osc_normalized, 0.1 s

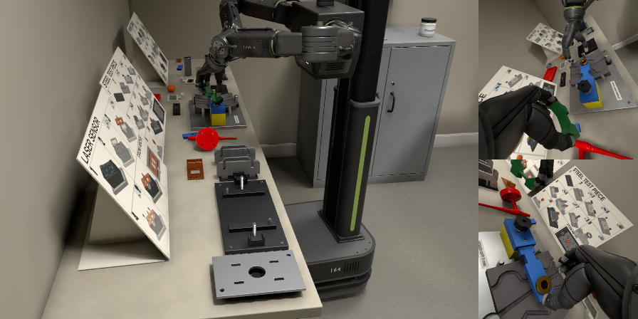R 435 -95 112, 0 0 -100, 93 37 0, 48, tips 12 9 104, 18 70 105, 3 70 105, -10 71 102, -23 72 92. L 484 148 165, -1 0 -100, -44 90 0, 56, tips 13 -7 105, 18 -76 106, 4 -76 104, -11 -73 102, -23 -75 92. Base. Camera 705 1520 644, -19 -86 -47, -98 22 0

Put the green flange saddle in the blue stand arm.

[0.007, -0.046, 0.018, -0.005, 0.011, 0.085, -0.21, 0.000, 0.000, 0.000, 0.000, 0.000, 0.000, 0.000, 0.000, 0.000, 0.000, 0.000, 0.000, 0.000, 0.000, 0.000, -0.014, -0.055, -0.002, 0.006, -0.010, 0.093, -0.03, 0.000, 0.000, 0.000, 0.000, 0.000, 0.000, 0.000, 0.000, 0.000, 0.000, 0.000, 0.000, 0.000, 0.000, 0.000, 0.000, 0.000, 0.000]
